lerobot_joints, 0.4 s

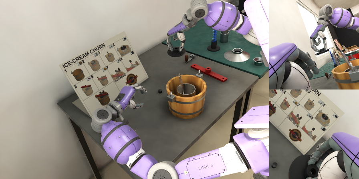R joints 137 22 -67 73 -109 88 -148, 656 -53 1016, -2 -1 -100, 95 30 -2, 22, tips 16 29 124, 24 66 125, 6 66 124, -10 43 56. L joints 90 52 -25 70 135 -81 -54, 579 250 942, 4 -74 -67, -36 61 -70, 37, tips 15 -21 124, 24 -72 125, 6 -72 125, -10 -40 66. Torso joints 245. Base. Camera -19 678 1557, 66 -44 -61, -64 -76 -14
{"right_j1.pos": 136.9, "right_j2.pos": 21.7, "right_j3.pos": -66.5, "right_j4.pos": 73.4, "right_j5.pos": -109.4, "right_j6.pos": 88.5, "right_j7.pos": -148.5, "right_grip.pos": 23, "right_thumb_x.pos": 15.5, "right_thumb_y.pos": 28.7, "right_thumb_z.pos": 123.9, "right_index_x.pos": 24.2, "right_index_y.pos": 65.6, "right_index_z.pos": 125.2, "right_middle_x.pos": 6.1, "right_middle_y.pos": 65.9, "right_middle_z.pos": 124.5, "right_ring_x.pos": -10.4, "right_ring_y.pos": 43.3, "right_ring_z.pos": 55.7, "left_j1.pos": 89.6, "left_j2.pos": 52.1, "left_j3.pos": -25.5, "left_j4.pos": 69.5, "left_j5.pos": 135.5, "left_j6.pos": -80.6, "left_j7.pos": -54.3, "left_grip.pos": 38, "left_thumb_x.pos": 14.9, "left_thumb_y.pos": -20.7, "left_thumb_z.pos": 124.2, "left_index_x.pos": 24.1, "left_index_y.pos": -72.5, "left_index_z.pos": 125.0, "left_middle_x.pos": 6.3, "left_middle_y.pos": -72.4, "left_middle_z.pos": 125.2, "left_ring_x.pos": -9.9, "left_ring_y.pos": -40.1, "left_ring_z.pos": 65.9, "t1.pos": 245.4, "forward.pos": 0.0, "left.pos": 0.0, "turn_left.pos": 0.0}

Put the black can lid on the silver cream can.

{"right_j1.pos": 137.8, "right_j2.pos": 18.5, "right_j3.pos": -65.7, "right_j4.pos": 78.0, "right_j5.pos": -105.2, "right_j6.pos": 92.0, "right_j7.pos": -147.1, "right_grip.pos": 8, "right_thumb_x.pos": 17.6, "right_thumb_y.pos": 48.5, "right_thumb_z.pos": 117.8, "right_index_x.pos": 22.4, "right_index_y.pos": 55.1, "right_index_z.pos": 122.2, "right_middle_x.pos": 5.8, "right_middle_y.pos": 56.4, "right_middle_z.pos": 121.0, "right_ring_x.pos": -10.4, "right_ring_y.pos": 43.4, "right_ring_z.pos": 55.7, "left_j1.pos": 89.6, "left_j2.pos": 52.1, "left_j3.pos": -25.5, "left_j4.pos": 69.5, "left_j5.pos": 135.5, "left_j6.pos": -80.6, "left_j7.pos": -54.3, "left_grip.pos": 38, "left_thumb_x.pos": 14.7, "left_thumb_y.pos": -20.5, "left_thumb_z.pos": 124.2, "left_index_x.pos": 24.0, "left_index_y.pos": -72.4, "left_index_z.pos": 124.9, "left_middle_x.pos": 6.6, "left_middle_y.pos": -72.3, "left_middle_z.pos": 125.2, "left_ring_x.pos": -10.1, "left_ring_y.pos": -40.1, "left_ring_z.pos": 65.6, "t1.pos": 245.4, "forward.pos": 0.2, "left.pos": 0.0, "turn_left.pos": 0.0}
